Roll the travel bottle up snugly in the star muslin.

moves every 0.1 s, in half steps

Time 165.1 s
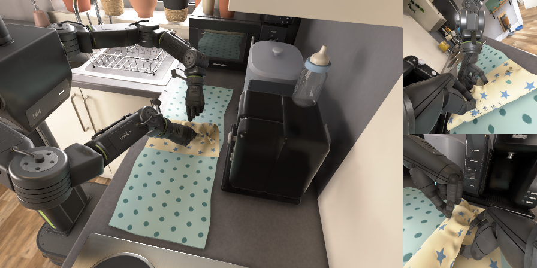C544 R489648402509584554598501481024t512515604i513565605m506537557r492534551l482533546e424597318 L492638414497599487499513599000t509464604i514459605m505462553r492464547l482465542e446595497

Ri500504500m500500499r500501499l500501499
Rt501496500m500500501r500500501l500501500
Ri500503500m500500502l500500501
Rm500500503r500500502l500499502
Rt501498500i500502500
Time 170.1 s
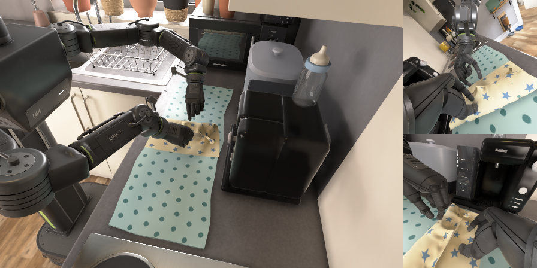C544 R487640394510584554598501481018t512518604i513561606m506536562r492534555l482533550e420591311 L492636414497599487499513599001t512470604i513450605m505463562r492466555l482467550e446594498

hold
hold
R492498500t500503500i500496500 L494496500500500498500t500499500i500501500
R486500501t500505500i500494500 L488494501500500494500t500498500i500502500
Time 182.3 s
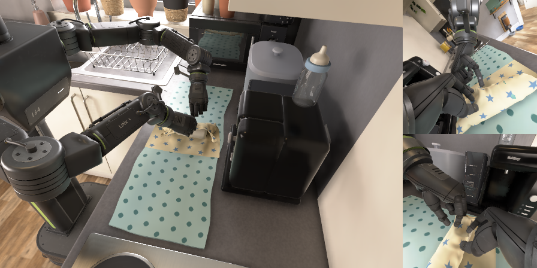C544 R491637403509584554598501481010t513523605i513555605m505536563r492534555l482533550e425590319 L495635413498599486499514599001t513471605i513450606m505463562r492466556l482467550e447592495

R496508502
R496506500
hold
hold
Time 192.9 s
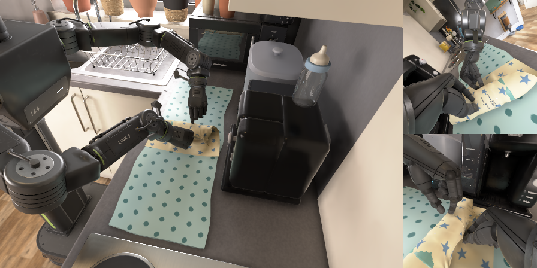C544 R490649399509584554598501481000t511534606i514544606m505537553r492536547l482535543e423598317 L495638412498599486499514599001t513471605i513451605m505463562r492466556l482467550e447594495

Rt501494499i499506500m500501506r500499506l501498506
Rt501492499i498508500m500500505r500499504l500499503
Rt501491499i498509500m500500505 Li499498501
Rt500495500i499505500m500500502r500500502l500500501
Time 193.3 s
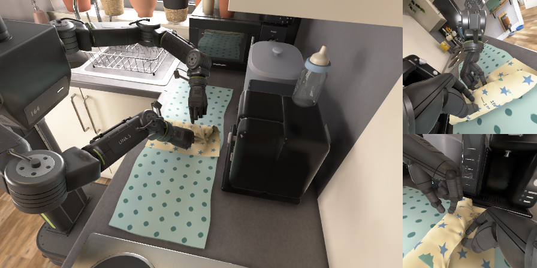C544 R490649399509584554598501481004t513527604i513551605m505537560r492535552l482533547e423598317 L495638412498599486499514599001t513471605i513451605m505463562r492466556l482467550e447594495

Rm500500501
Rm500499501
Rt500501500m500499501r500500501l500500502 Li499498500
hold
Rr500499501
Ri500499500
L498502498i499497501
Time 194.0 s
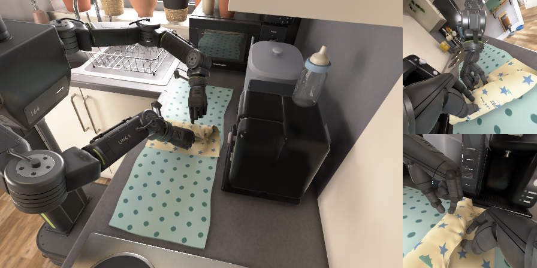C544 R490649399509584554598501481006t512526605i513553605m506537562r492534555l482533550e423598317 L495638412498599486499514599001t513471605i513451605m505463562r492466556l482467550e447594495

R498500496 L498504494
L498504492
R498500494e500494498 L496504490
R498500492 L495504488i499497500
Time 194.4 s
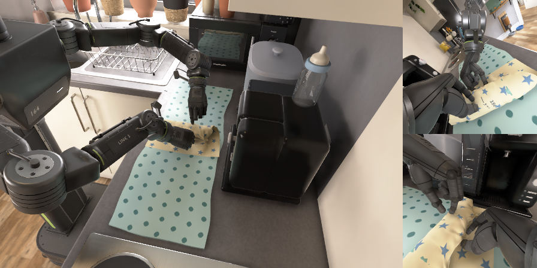C544 R490649399509584554598501481006t512526605i513552605m506536562r492534555l482533550e423598316 L495638411498599486499514599001t513471605i513451606m505463562r492466556l482467550e447594494

R498498492 L495502488
R496498490 L495502486
R496500490 L495502484
R496500490 L495502484
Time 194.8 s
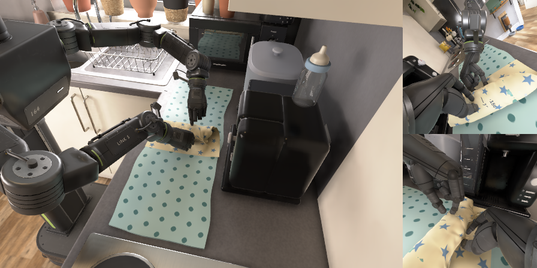C544 R489649397509584554598501481006t512526605i513552605m506536562r492534555l482533550e422597315 L494638409498599486499514599001t513471605i513450605m505463562r492466556l482467550e448594493

R496502492 L495502484
R498502492 L495502484
R498500492 L495502482i499498501
R496500490 L495500482
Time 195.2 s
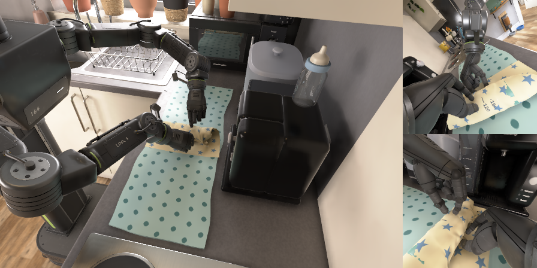C544 R489649396509584554598501481006t512526605i513552605m506536562r492534555l482533550e422597315 L494638407498599486499514599002t513471605i513449605m505463562r492466556l482467550e448594492

R495498488 L493500482
R495498488 L495500482
R497498488 L495498482i500501500
R496498490 L495498482
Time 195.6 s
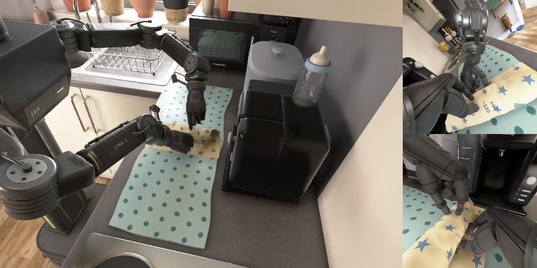C544 R489649395509584554598501481006t512526605i513552605m506536562r492534555l482533550e421597313 L493638404498599486499514599002t513470605i513448606m505463562r492466556l482467550e449594490

R496498492 L495498482i500502499
R496498492 L495498482t500501499
R496500490 L495500484
R498500490 L497500484
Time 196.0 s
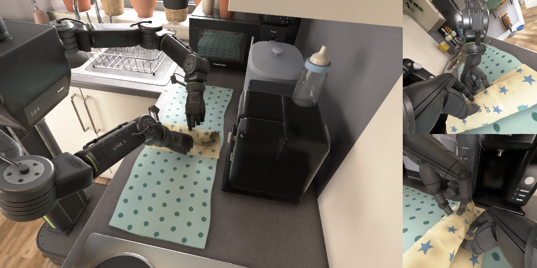C544 R488649394509584554598501481006t512526605i513552605m506536562r492534555l482533550e420597312 L493637402498599487499513599002t513471604i513450605m505463562r492466556l482467550e450594489

R496500490 L495500484
R496498492 L495500484t500498499i501503499
R496498492 L497500486t501491498i502510497m500500498r500500498l500500498
R498498492 L497500488t501485495i503515494m500500497l501500498
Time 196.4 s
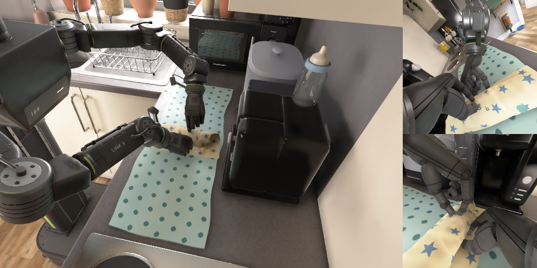C544 R488649392509584554598501481006t512526605i513552605m506536562r492534555l482533550e419597311 L493637400498599487499513599000t514468603i514454604m505463562r492466555l482467550e451594487

L498500490t501487495i502513494r500500497l501500498
R500498494 Lt500491497i501509496m500500497l501500498
Lt500494498i500506498r500500498
Lt500496499i501504499m500500497r500500498l500500498
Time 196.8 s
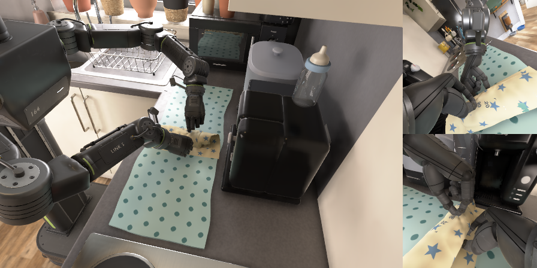C544 R488649391509584554598501481006t512526605i513552605m506536562r492534555l482533550e419597311 L493637399498599486499514599000t513465602i514457603m505463558r492466552l483467547e451594487

Lt500499500i500502500r500500498l500500498
Lt500500501i500501500m500500497r500500498
Lt500501501i500501500r500499499l500499499
Li500501500m500500501l500499500
Lt500501500i500501500r500499501l500500501
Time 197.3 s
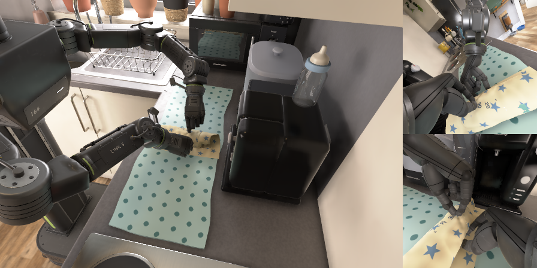C544 R488649391509584554598501481006t512526605i513552605m506536562r492534555l482533550e419596311 L493637399498599486499514599000t513466603i514455605m505463556r492466550l482466545e451594487

Li500501500m500500503r500500502l500500502
Li500499500
Lt500502501m500500502r500500502l500500502
R496498498 Lm500500502
R496496494 Lr500500502
R491490488 Lt499506501i499496500m500501503r500501502l500501502
